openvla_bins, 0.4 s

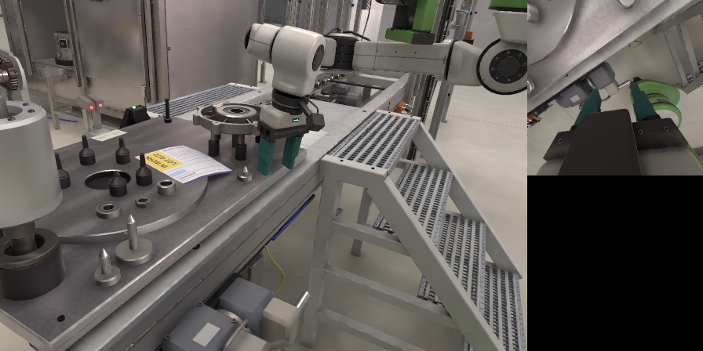R 25 -23 762, -17 85 50, 77 -20 61, 56. Camera 587, 6 -90 -43

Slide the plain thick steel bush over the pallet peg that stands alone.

57 127 141 141 84 120 152
